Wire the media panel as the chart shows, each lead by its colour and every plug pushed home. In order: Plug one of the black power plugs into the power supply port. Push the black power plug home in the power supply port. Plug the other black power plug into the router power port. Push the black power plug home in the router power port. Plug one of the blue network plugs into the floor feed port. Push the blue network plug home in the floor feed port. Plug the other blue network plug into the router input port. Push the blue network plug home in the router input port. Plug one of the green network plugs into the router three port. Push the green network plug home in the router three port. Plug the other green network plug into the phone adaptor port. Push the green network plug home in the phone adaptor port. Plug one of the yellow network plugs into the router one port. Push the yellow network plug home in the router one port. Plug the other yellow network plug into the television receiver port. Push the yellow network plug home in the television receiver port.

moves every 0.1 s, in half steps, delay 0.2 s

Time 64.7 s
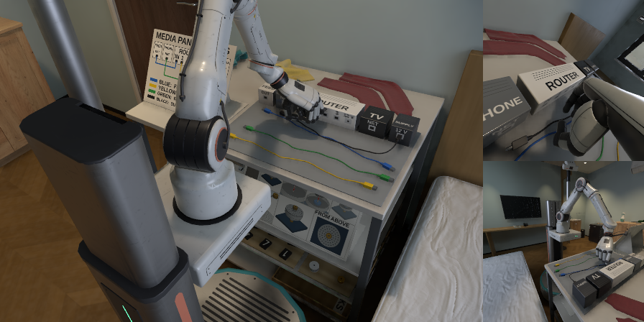C540 R540690528503600509598499482009t524545655i525590657m509562605r486557594l470556585e483547461

R504500498499500499500
R507504498497498497500
R510508498496498496500
R508510497496498496500
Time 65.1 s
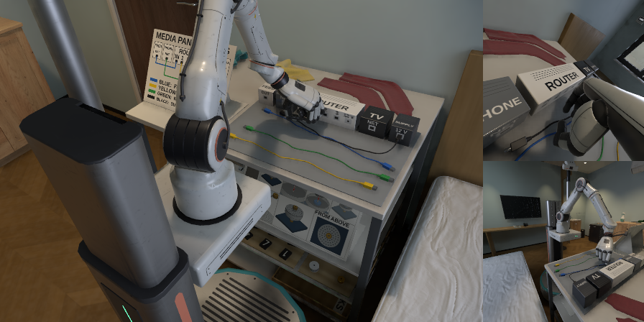C540 R542690528504600507599497483009t524545655i525590657m509562605r486557594l470556585e484548462

R504514496496498496500
R498516496494498497500
R491508492496494499500
R484500485497488500500
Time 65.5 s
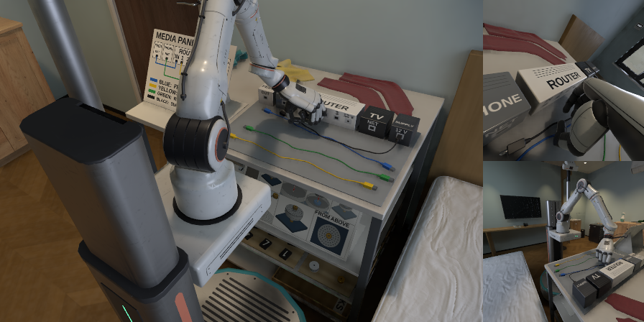C540 R542694527506600503599494485009t524545655i525590657m509562605r486557594l470556585e484551464

R481498483497484500500
R484500485497480500500
R484500488500478500500
R481500488500478500500t500499500
